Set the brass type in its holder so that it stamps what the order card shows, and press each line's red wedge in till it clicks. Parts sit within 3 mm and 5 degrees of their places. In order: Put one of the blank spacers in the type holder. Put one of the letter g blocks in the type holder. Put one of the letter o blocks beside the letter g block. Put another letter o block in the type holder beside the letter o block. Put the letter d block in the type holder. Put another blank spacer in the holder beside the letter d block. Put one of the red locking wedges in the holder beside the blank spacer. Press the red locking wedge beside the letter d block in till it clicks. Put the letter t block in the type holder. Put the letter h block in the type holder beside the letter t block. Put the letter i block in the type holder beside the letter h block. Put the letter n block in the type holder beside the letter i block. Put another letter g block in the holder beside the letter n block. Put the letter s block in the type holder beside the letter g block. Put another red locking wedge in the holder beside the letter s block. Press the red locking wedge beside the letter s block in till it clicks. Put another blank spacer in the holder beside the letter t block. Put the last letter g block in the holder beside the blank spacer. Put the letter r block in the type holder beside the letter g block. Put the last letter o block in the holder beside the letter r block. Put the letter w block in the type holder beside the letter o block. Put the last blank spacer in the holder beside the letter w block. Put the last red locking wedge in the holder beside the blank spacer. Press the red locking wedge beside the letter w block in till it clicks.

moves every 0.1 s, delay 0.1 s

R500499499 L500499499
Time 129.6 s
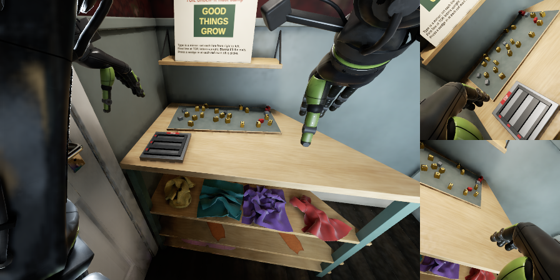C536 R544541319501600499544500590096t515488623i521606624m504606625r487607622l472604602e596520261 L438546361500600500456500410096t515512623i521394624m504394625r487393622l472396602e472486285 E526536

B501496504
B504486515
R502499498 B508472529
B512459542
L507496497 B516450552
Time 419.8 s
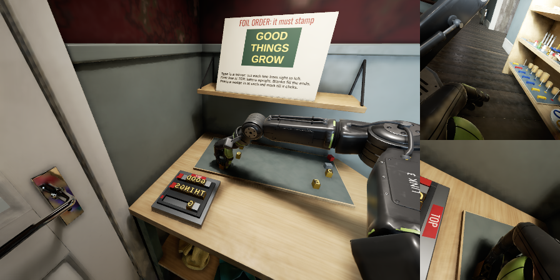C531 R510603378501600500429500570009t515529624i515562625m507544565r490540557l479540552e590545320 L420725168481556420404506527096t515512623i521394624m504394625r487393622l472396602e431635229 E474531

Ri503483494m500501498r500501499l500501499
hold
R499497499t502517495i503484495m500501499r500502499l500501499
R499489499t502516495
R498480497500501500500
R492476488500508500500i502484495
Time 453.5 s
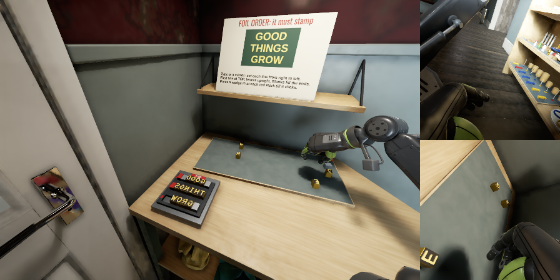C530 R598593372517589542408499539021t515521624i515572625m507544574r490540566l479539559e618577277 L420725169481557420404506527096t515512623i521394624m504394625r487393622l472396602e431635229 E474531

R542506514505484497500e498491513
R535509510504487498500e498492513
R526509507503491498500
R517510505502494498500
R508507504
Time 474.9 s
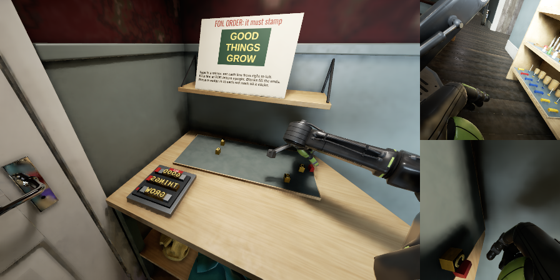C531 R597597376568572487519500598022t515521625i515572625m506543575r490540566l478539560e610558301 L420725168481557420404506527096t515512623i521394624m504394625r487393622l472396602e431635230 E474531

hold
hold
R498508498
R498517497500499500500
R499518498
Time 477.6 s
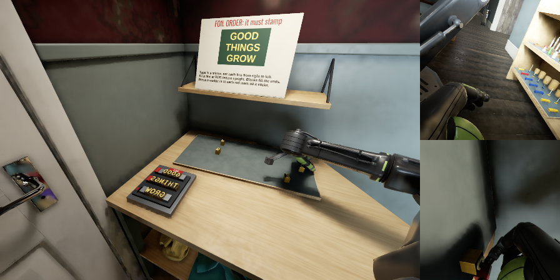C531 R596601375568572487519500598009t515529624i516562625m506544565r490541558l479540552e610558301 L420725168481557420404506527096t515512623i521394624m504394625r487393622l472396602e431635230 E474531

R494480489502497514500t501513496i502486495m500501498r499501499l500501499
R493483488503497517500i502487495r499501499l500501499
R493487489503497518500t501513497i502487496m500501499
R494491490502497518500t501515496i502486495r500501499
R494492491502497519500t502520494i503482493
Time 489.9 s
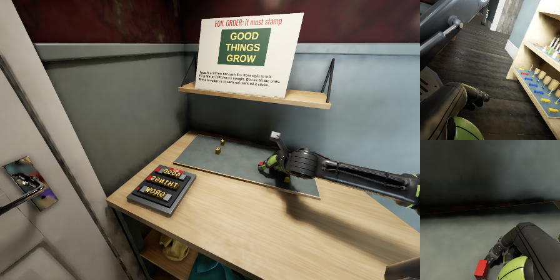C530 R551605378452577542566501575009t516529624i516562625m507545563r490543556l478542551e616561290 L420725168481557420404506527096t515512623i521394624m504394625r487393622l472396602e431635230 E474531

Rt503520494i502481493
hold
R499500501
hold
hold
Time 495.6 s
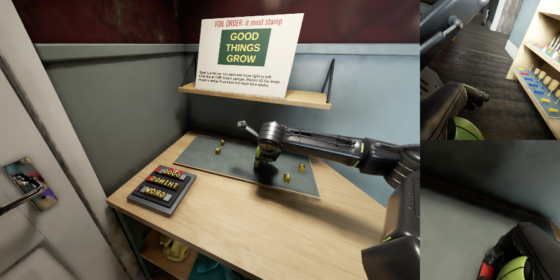C531 R546604381484598512563501578007t515531624i515562625m506544572r490541564l478539558e602554311 L420725168481557420404506527096t515512623i521394624m504394625r487393622l472396602e431635230 E474531

Ri501495499l501500499
R499498500t500506499
R499490500i501495499
R497481499
R485475495500499499500t500504499i500496499r500500499
R470473491500497499500t500504499i500496499m500500499l500500499e486485512
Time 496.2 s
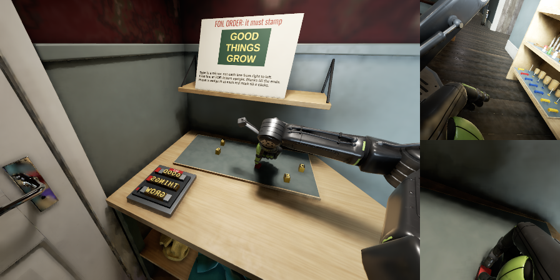C531 R545598381484598512563501578000t515537623i516558624m507544571r490541563l479539557e600553312 L420725168481556420404506527096t515512623i521394624m504394625r487393622l472396602e431635229 E474531

R506505502500501500500t500501500i500501500m500500503r500500503l500500502e503501497
R521517506t501509497i501493498m500500501r500500501l500500501e512511490
Rt502517493i503485494m500500498r500501498l500501498
Rt502518492i503483492r500500497l501500497
Rt502515493i503485493m500500497r500500497l501501498
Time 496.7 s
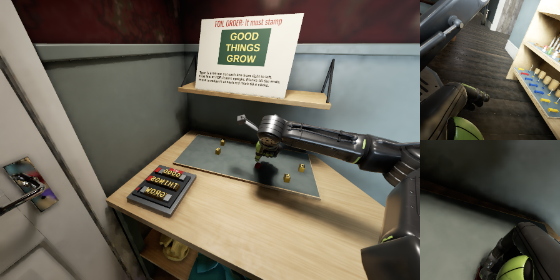C531 R545599381484598512563501577000t516543621i518553623m507544570r490541562l479540556e601553311 L420725168481556420404506527096t515512623i521394624m504394625r487393622l472396602e431635229 E474531

R499499500499500499500t499482503i497516503m500500502r500500502l500500502
R499498501497500496500t499478503i498520503m500500505r500501503
R499497502493499491500
R497497502488499485500i497509500r500500502l500500502
R495499503484499479500i498502500
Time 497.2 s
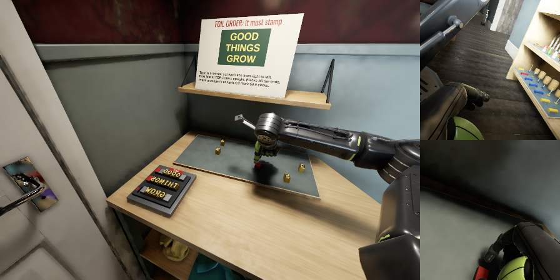C531 R546598381493600505563501578019t515523624i517571626m507543574r490542564l478540558e596551317 L420725168481557420404506527096t515512623i521394624m504394625r487393622l472396602e431635229 E474531

R494500504481498475500e455485530
R495501504479498473500r500499501l500499501e451486528
R496500503480498474500i499500500e450488524
R496502502483498477500e454489518
R497502502487499480500e460493513
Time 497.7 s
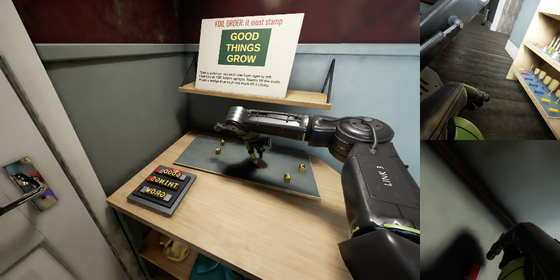C531 R546599381537588470561501580022t515521624i515572626m507544574r490540566l478539560e571544330 L420725168481556420404507527096t515512623i521394624m504394625r487393622l472396602e431635229 E474531

R498502502490499484500
R499503501492499489500
R500504500495499493500
R500502499498500496500
hold
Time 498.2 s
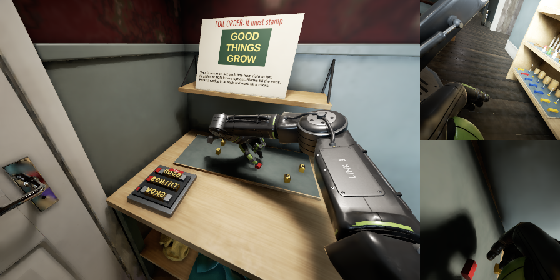C531 R546601382556572458560500580022t515521624i515572625m507544574r490540566l478539560e560545333 L420725168481556420404507527096t515512623i521394624m504394625r487393622l472396602e431635229 E474531

R500498499500500500500
hold
R500499499
hold
hold
hold
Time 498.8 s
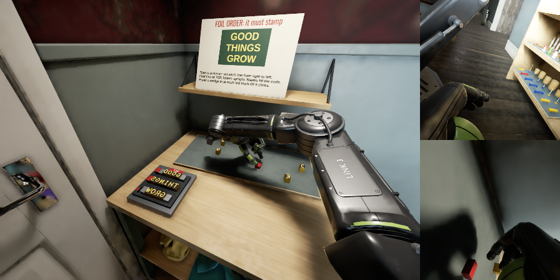C531 R546600382556571458560500580022t515521624i515572625m507544574r490540566l478539560e560545333 L420725168481556420404507527096t515512623i521394624m504394625r487393622l472396602e431635229 E474531

R501500499
hold
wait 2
R499505498
R499511498
R499512498
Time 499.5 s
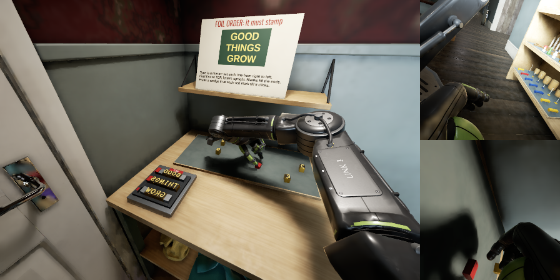C531 R546603382556571458560500580022t515521624i515572625m507544574r490540566l478539560e560547334 L420725168481557420404506527096t515512623i521394624m504394625r487393622l472396602e431635229 E474531

R499508499
hold
R499500499
hold
hold
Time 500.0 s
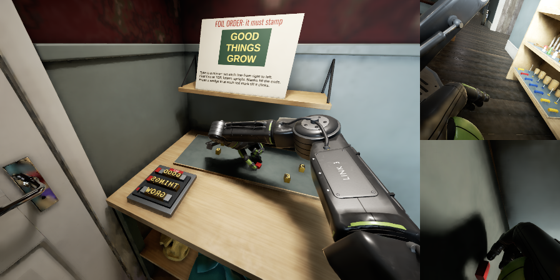C531 R546606381556571458560500580022t515521624i515572625m507544574r490540566l478539560e560548334 L420725168481556420404507527096t515512623i521394624m504394625r487393622l472396602e431635229 E474531

hold
hold
R500498499
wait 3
Rt500511500i500489500
Rt501508499i501491498r500500499l501500499
Rt500503500i500496500r499500500l501500500
Rt500499500i500499500
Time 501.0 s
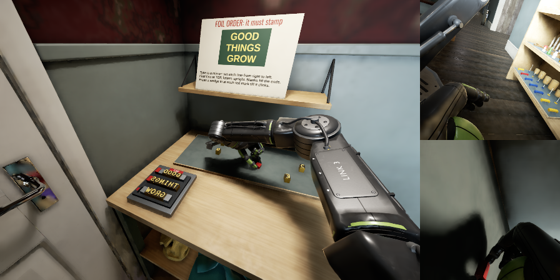C531 R546606381556571458560500580012t515528624i515565625m507544574r490540565l479539559e560548334 L420725168481556420404507527096t515512623i521394624m504394625r487393622l472396602e431635229 E474531

Rt501514496i502485496m500500499r500500499l500500499
Rt503528490i505471488m500500497r500500497l500500497
Rt504535485i507466483l501500497
Rm500500497r500500497l501501497
Rt504534485i506467483m500500497r500500497l501501497
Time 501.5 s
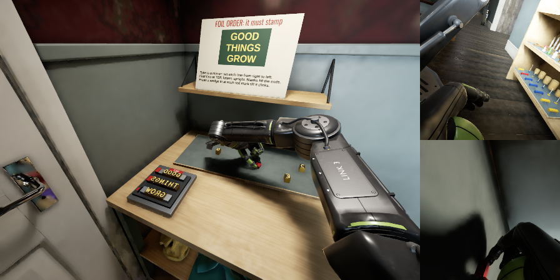C531 R546606381556571458560500580008t516530624i515562625m507544571r490540563l479539556e560548334 L420725168481556420404507527096t515512623i521394624m504394625r487393622l472396602e431635229 E474531

Ri507468484m500500497
Rt503531487i506470486m500500497r500500497l500500498
Rt503529488i506472487m500500497r500501497l500500498
Rt503527490i505474489m500500497l500500498
R499494499501500501500t502524491i504476490m500500497r500501498l500501498
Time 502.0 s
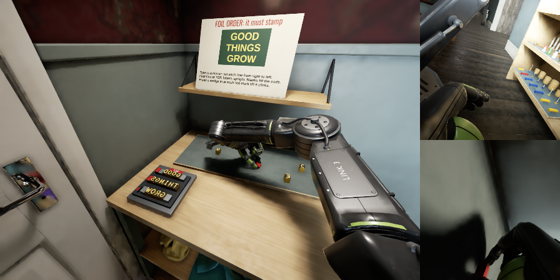C531 R546606381556571458560500580008t515530624i515562625m507544566r490541558l479540553e560548334 L420725168481556420404507527096t515512623i521394624m504394625r487393622l472396602e431635229 E474531

R499486499502499503500t502523492i504477491m500500497r500501498
R498484499505499506500t502522492m500501498
R497488498508499511500i504478491r500501499l500501499
R496492497510498515500t502521493m500501499r499501499
R496493496511497516500t502522493i504477491e529494489
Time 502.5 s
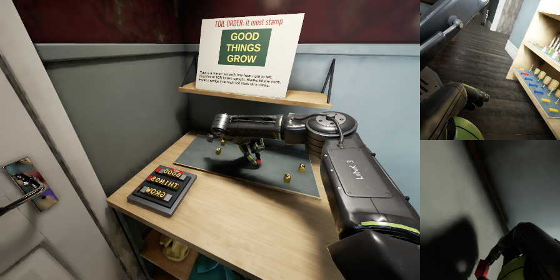C531 R544601381545583468558500582009t515530623i515562625m507545563r490542556l478542551e569545331 L421725168481556420404507527096t515512623i521394624m504394625r487393622l472396602e431635229 E474531

R496495496511497516500t502523492i504476490r500501499
R496496496511498517500
R496496497511498517500
R496497497511498517500
R496498497510498516500
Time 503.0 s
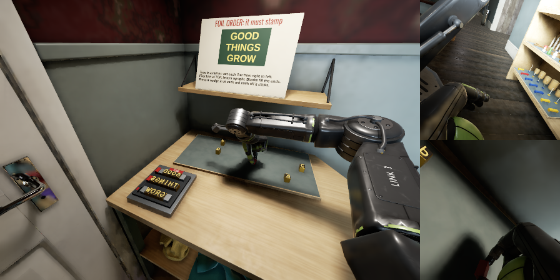C531 R540599381518598489554500584009t515530624i515562625m507545563r490543556l478542551e584546324 L420725168481557420404506527096t515512623i521394624m504394625r487393622l472396602e431635230 E474531

R496498497510497517500
R496499497510497517500
R497499497510498517500
R496499497510498517500
R496499497510497517500
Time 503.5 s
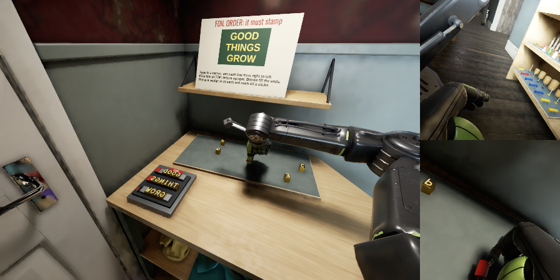C531 R537599380487599507550500587009t515530624i516562625m507545563r490543556l478542551e598551315 L420725168481557420404506527096t515512623i521394624m504394625r487393622l472396602e431635230 E474531

R496500497509497517500
R496501497509498517500
R495502497509498517500
R496503498509497518500
R496504498509497518500
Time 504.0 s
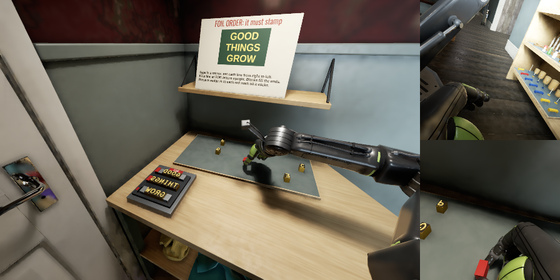C531 R534599380456587522545500589009t515530624i516562625m507545563r490543556l478542551e608557303 L420725168481557420404506527096t515512623i521394624m504394625r487393622l472396602e431635230 E474531

R496505498509498518500
R496506498508498515500
R497507499505498511500
R498506499503499507500
R499503500
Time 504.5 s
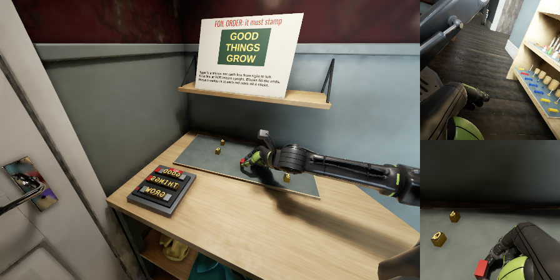C531 R532602379436571530542500591009t515530624i516562625m507545563r490543556l478542551e613560296 L420725168481557420404506527096t515512623i521394624m504394625r487393622l472396602e431635230 E474531

R499500500500500501500
hold
hold
R499501500
R499503499
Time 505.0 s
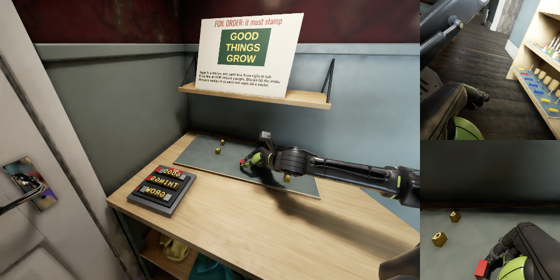C531 R532603379435570530542500591009t515530624i516562625m507545563r490543556l478542551e613560296 L420725168481557420404506527096t515512623i521394624m504394625r487393622l472396602e431635230 E474531

R498504499
R498503500
hold
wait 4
R499500500
hold
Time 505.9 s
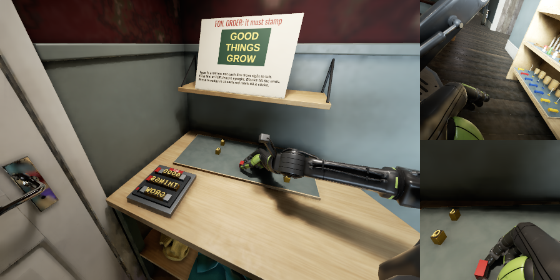C531 R532604379435570530542500591009t515530624i516562625m507545563r490543556l478542551e613560297 L420725168481557420404506527096t515512623i521394624m504394625r487393622l472396602e431635230 E474531

hold
R499499500
hold
Rt502518494i503482493
Rt501506498i501494498
Rt500499500i500501500
Rt500497500i500503500
Rt500495500i500505500
Rt500493500i500507500m500499505r500498504l500499504
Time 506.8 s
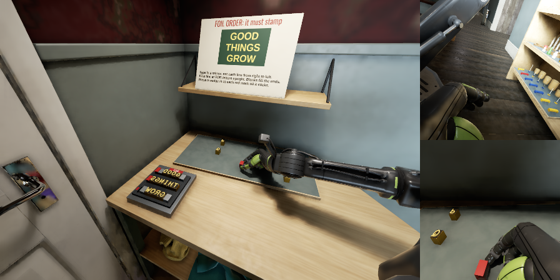C531 R532604379435570530542500591013t515527624i515565625m507545563r490543556l478542551e613560297 L420725168481557420404506527096t515512623i521394624m504394625r487393622l472396602e431635230 E474531

R499499500t500495500m499499506r500499503l500499503
Rm499500506r500498507l501498506
Rm499500506r500499504l500500503
Rm500500505l500500503
R500498500m500499504r500500502l500500502
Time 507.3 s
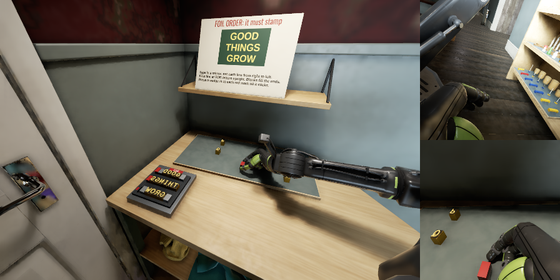C531 R532604379435570530542500591021t515522624i516572625m506544571r490540562l478540556e613560297 L420725168481557420404506527096t515512623i521394624m504394625r487393622l472396602e431635230 E474531

R499497500t500500501m500500502
R499495500r500500502
R498487500m500500501r500500502l501500501
R499478500499500497500r500500502
R497474501495500487500
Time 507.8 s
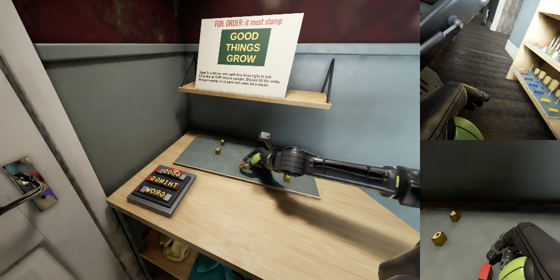C531 R532600380435570530542500591021t515521625i516572625m506543574r490540565l479540559e613560296 L420725168481557420404506527096t515512623i521394624m504394625r487393622l472396602e431635230 E474531

R494475503490500477500l500499501
R491481503485500468500e467475542
R490488503482500463500
R490492503482500461500
R490498503482500462500
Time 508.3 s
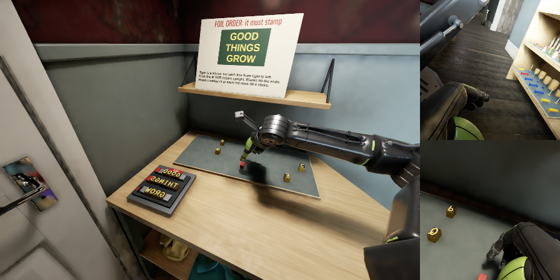C531 R530592380479597510542500591021t515521625i516572625m506543574r490540566l479539560e595548317 L420725168481557420404506527096t515512623i521394624m504394625r487393622l472396602e431635229 E474531

R491501503483500464500
R492505502485500467500
R494508501488500472500
R495509501491500478500e459494514
R497510500493500485500
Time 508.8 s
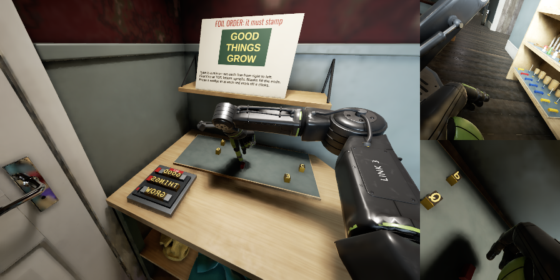C531 R529595380536592483543501591021t515521625i516572625m506543574r490540566l479539560e568541330 L421725168481557420404507527096t515512623i521394624m504394625r487393622l472396602e432635229 E474531

R498510500496500490500
R499507499498500495500
hold
hold
hold
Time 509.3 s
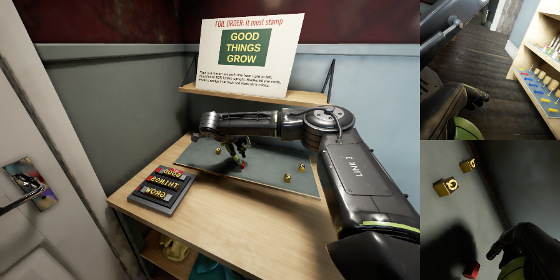C531 R529598380547585477543501590021t515521625i516572625m506543574r490540566l479539560e562542332 L420725168481556420404507527096t515512623i521394624m504394625r487393622l472396602e431635229 E474531

hold
R500491500
R500483500501500501500
R502484499504500508500
R504489497508499516500
R507493496511499523500
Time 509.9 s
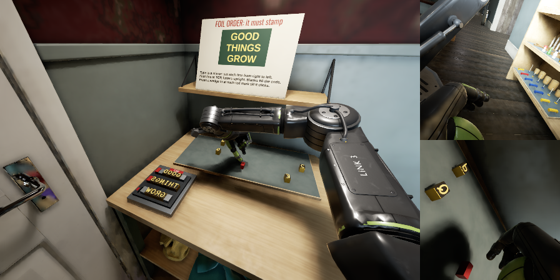C531 R529594380540590481542500591021t515521625i516572625m506543574r490540566l479539560e569540330 L421725168481556420404507527096t515512623i521394624m504394625r487393622l472396602e432635229 E474531

R508496496512500527500
R508499496512500527500
R506502497511500524500
R504505498509499520500
R503508498507499516500
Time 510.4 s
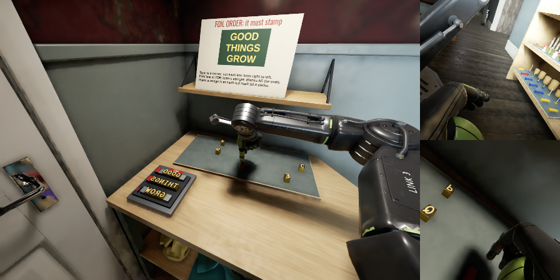C531 R530593380496600502542500591021t515521625i516572625m506543574r490540566l479539560e592548319 L420725168481557420404506527096t515512623i521394624m504394625r487393622l472396602e431635229 E474531

R502511498504500511500
R500510499503500506500
R499507500501500503500
R499502500
hold
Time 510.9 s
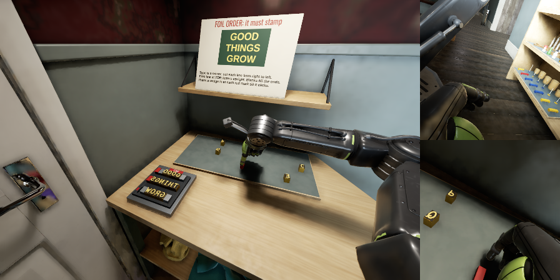C531 R531598380481598508541501591021t515521625i516572625m506543574r490540566l479539560e597552315 L420725168481557420404506527096t515512623i521394624m504394625r487393622l472396602e431635229 E474531

hold
R500506499
R499513499e500500500
R499514499
R499509499
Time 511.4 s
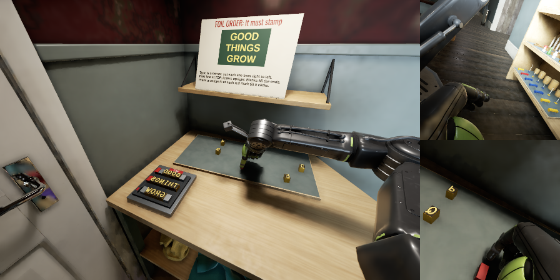C531 R531602379481598508541501591021t515521625i516572625m506543574r490540566l479539560e597552315 L420725168481557420404506527096t515512623i521394624m504394625r487393622l472396602e431635229 E474531

R499505499
hold
hold
hold
Rt500511500i500489501
Rt500510498i500493499m500500499r500500499l500500499
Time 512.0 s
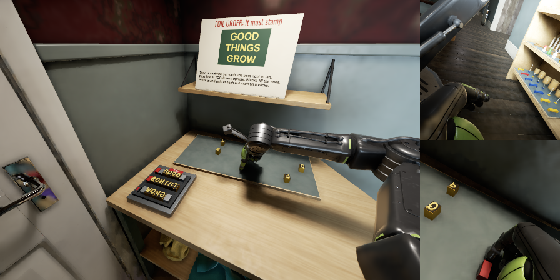C531 R531604379481598508541501591018t515523625i515570626m506543574r490540566l479539560e597552315 L420725168481557420404506527096t515512623i521394624m504394625r487393622l472396602e431635229 E474531

Rt500504500i500497500m500501500r499500500l501500500
Rt500503499i500494498m500501500
Rt502517495i503479494m500500498r500500499l500500499
Rt503531488i505468487m500500497r500500497l500500497
Rt505537484i507465483m500500497
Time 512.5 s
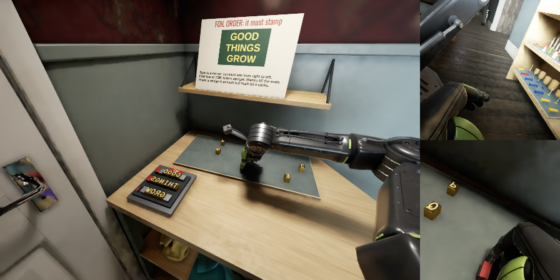C531 R531604379481598508541501591009t515529624i516562625m506544572r490540564l479539558e597552315 L420725168481557420404506527096t515512623i521394624m504394625r487393622l472396602e431635229 E474531

Rt504536484i506467483m500500497r500500497l501501497
Rt504533486i505469485m500500497r500500497
Rt504530487i506471487m500500497l501501498
Rt504527489i505474489m500500497r500500497l500500498
Rt503524491i504476490m500500497l500500498
